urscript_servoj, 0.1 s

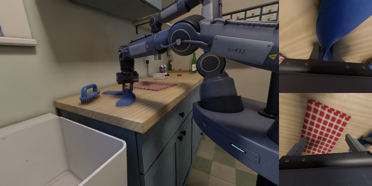R joints 42 -9 -13 89 -13 83 -25, 197 -540 1117, 0 0 -100, 51 86 0, 110. L joints -54 88 9 22 -14 71 -21, 431 -389 935, 6 -30 -95, 98 19 0, 28. Torso joints 501. Camera 474 313 1095, -15 -96 -23, -98 17 -8
servoj([0.7380, -0.1564, -0.2258, 1.5620, -0.2326, 1.4414, -0.4406]) # right
rq_move(0) # right
servoj([-0.9420, 1.5353, 0.1569, 0.3811, -0.2465, 1.2311, -0.3615]) # left
rq_move(189) # left
set_torso([0.501])

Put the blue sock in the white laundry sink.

servoj([-0.9406, 1.5268, 0.1555, 0.4011, -0.2487, 1.2131, -0.3599]) # left
rq_move(213) # left
